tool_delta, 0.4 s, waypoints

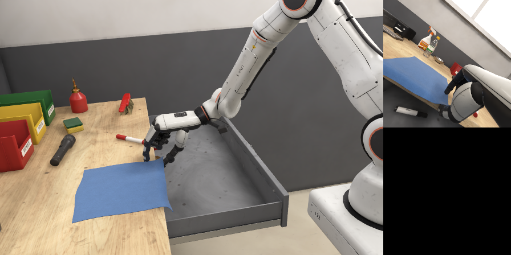R -146 497 889, -49 87 -9, -86 -50 -14, 20, tips 22 36 177, 22 94 178, 9 62 105, -14 57 94, -30 56 84. Camera 669, -2 40 91, 100 6 0

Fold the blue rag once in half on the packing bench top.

R500495498500500500489t500508500i500492500m500500500r500500500l500500500
